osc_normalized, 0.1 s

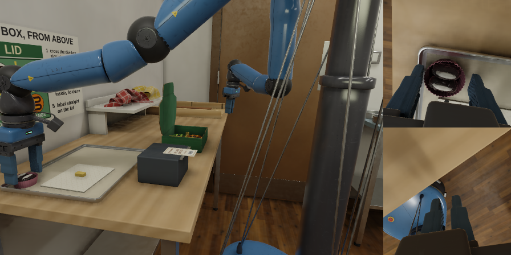R 295 -427 880, 8 -2 -100, -26 -97 0, 14. L 620 436 833, 5 1 -100, 15 -99 -1, 62. Base. Camera 41 814 1100, 34 -91 -24, -94 -35 3

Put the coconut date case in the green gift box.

[0.000, 0.000, 0.000, 0.000, 0.000, 0.000, 0.70, -0.002, 0.001, -0.012, 0.000, 0.000, 0.000, -0.32, 0.000, 0.000, 0.000]
